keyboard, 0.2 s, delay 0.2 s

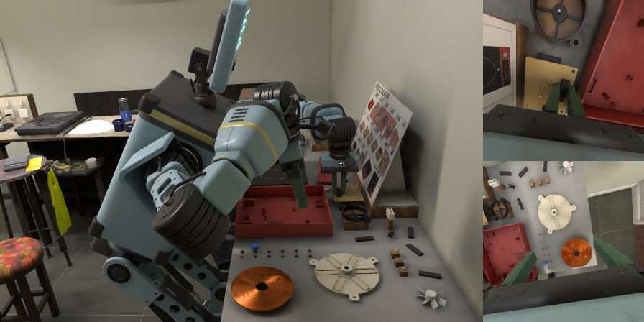R 99 412 781, 22 98 -2, -6 0 -100, 110. L 269 616 1142, -1 100 0, -100 -1 8, 15. Base. Camera 673, -3 39 92, 100 7 0

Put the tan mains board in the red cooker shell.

L> a24 r8 w6 e11 x15
